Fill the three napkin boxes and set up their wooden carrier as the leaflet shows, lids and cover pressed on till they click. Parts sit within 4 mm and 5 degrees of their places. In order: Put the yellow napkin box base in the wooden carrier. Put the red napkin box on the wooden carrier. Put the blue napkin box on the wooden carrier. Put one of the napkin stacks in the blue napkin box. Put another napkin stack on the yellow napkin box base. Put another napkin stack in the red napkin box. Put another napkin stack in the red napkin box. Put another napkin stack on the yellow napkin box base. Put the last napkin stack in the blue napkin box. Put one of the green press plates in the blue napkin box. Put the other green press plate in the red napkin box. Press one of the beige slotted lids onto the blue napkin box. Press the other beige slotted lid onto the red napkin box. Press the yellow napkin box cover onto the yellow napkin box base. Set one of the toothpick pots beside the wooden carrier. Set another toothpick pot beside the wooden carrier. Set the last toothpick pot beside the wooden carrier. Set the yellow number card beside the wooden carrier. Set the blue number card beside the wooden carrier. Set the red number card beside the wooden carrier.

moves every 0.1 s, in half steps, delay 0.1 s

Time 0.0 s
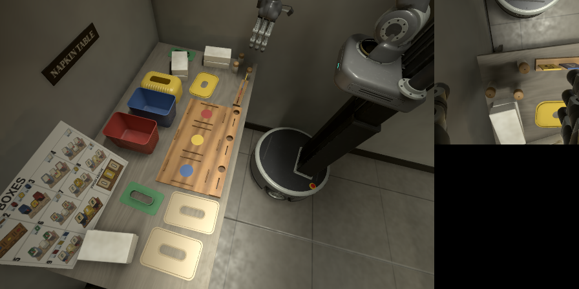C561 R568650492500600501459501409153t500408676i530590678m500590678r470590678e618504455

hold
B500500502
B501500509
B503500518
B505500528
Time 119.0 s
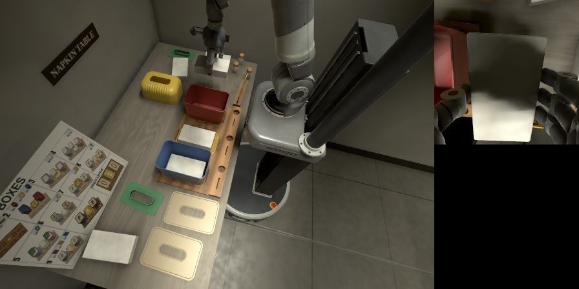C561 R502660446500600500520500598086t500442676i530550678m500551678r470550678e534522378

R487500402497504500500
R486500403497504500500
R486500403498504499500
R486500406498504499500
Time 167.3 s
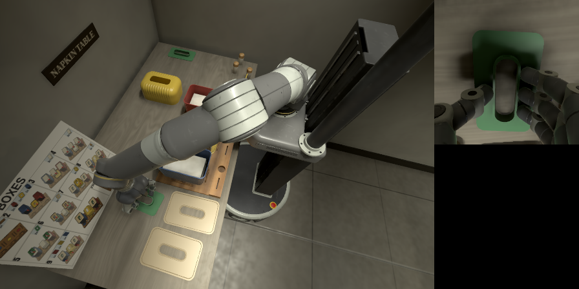C561 R433704300499600499537501593032t500471676i530526678m500526678r470526678e511572308

Rt500510497m500496499
Ri500495499r500494499
R502500501m500496499
R502496501
R500486500
R500472500
R502458501
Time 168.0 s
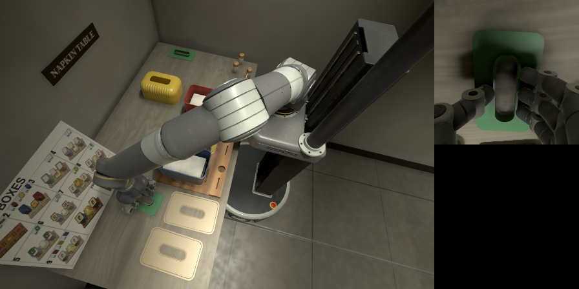C561 R433702300499600499536501593032t500471676i530526678m500526678r470526678e512570308

R502446501
R500432503
R499420502
R501412498
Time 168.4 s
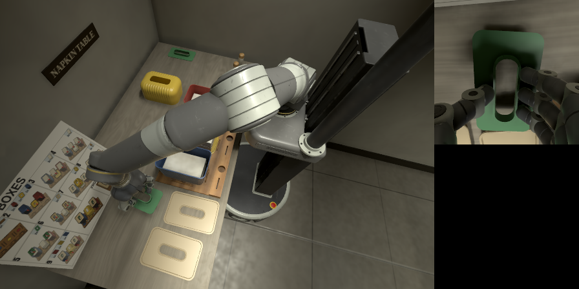C561 R434691301499600499537502593032t500471676i530526678m500526678r470526678e515564310

R504408501
R513410509500498497500
R527422521
R549448535500496500500
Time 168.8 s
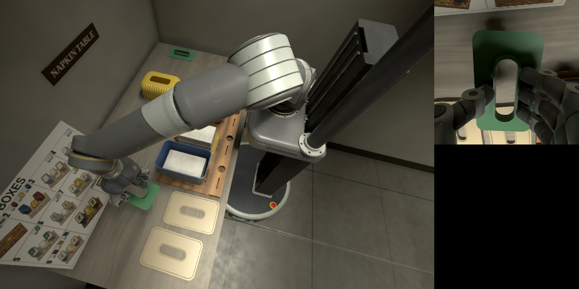C561 R436669302499600498536502593032t500471676i530526678m500526678r470525678e523550316

R566474546500494500500
R576488553501494498500
R576496556501494498500
R576500556501494498500
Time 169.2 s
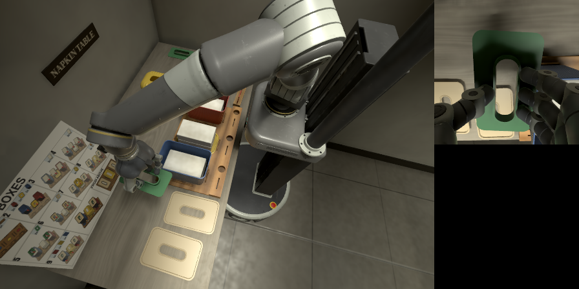C561 R450664312499600498532502595032t500471676i530526678m500526678r470525678e534538324

R578500554501494498500
R578500554501494498500
R575502551501494498500
R567508545501494498500
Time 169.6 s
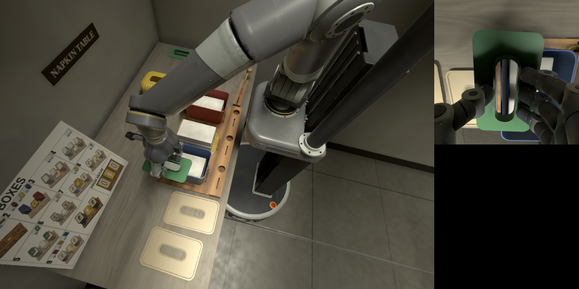C561 R467664324499600498527502596032t500471676i530526678m500526678r470525678e544528335

R554516536501496498500
R530530523501498498500
R512540510
R502536501
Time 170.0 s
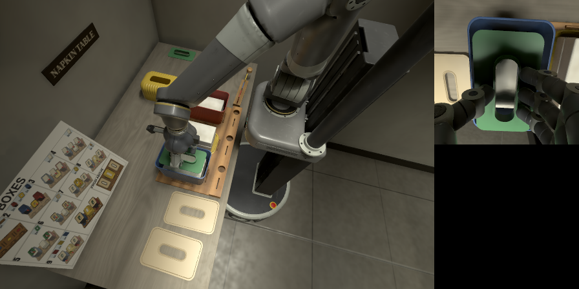C561 R477669331499600498525502597032t500471676i530526678m500526678r470525678e545527337

R500522500
R499508502
R500502500
hold
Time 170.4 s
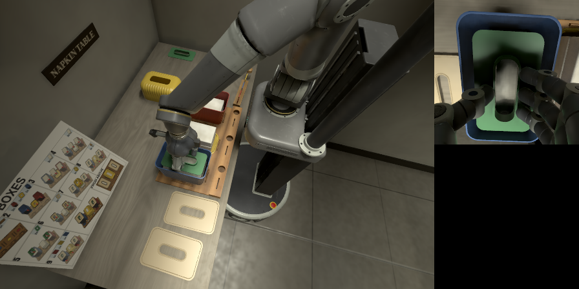C561 R477673331500600498525502597032t500471676i530526678m500526678r470525678e543528335

hold
hold
R500502500
R500506500
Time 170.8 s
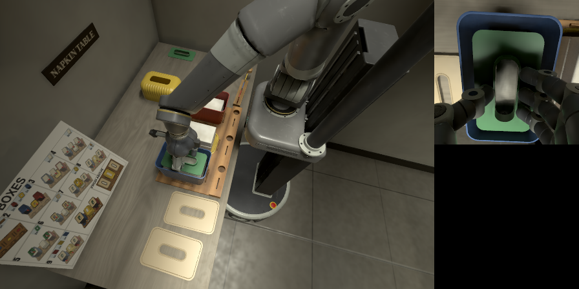C561 R477673331500600498525502597032t500471676i530526678m500526678r470525678e543528335

R499508502
R499508502
R500508500
R500508500
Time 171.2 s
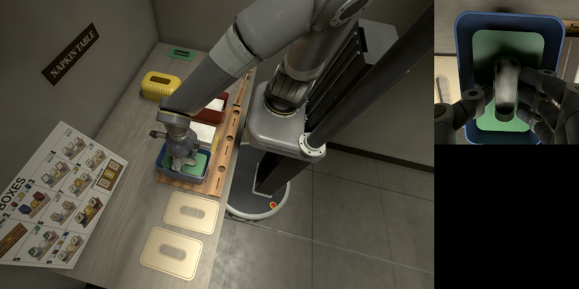C561 R477675331500600498525502597032t500471676i530526678m500526678r470525678e541529334

R500510500
R500510500
R500508500
R500508500
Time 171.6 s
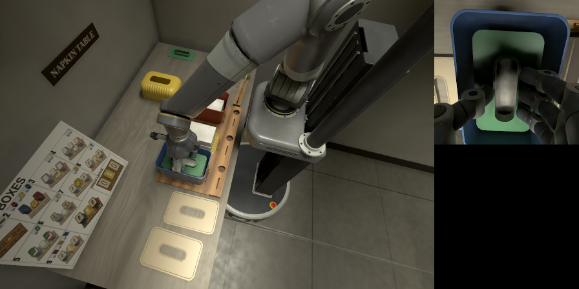C561 R477678331500600498525502597032t500471676i530526678m500526678r470525678e540530332

R499508502
R499508502
R498510499
R501510498
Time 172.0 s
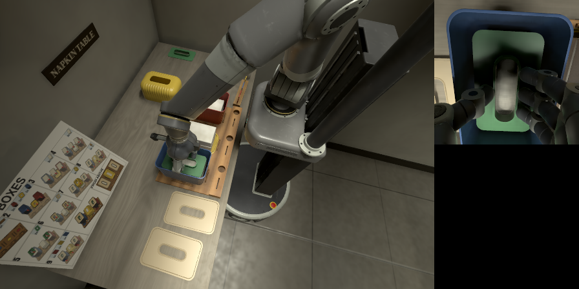C561 R477680331500600498525502597032t500471676i530526678m500526678r470525678e538532331

R500508500
R500506500
R500500500
hold
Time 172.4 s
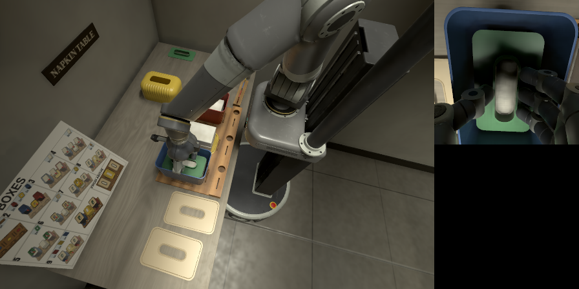C561 R477680331500600498525502597032t500471676i530525678m500526678r470525678e538532331

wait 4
Rt500506499i500497500m500498500r500497499
Rt500501500i500499500m500499500r500499500
Rt500499500i500501500m500501500r500501500
Rt500498500i500503500m500503500r500503500
Rt500497500i500503500r500503500
hold
Rt500499500i500502500m500502500r500502500
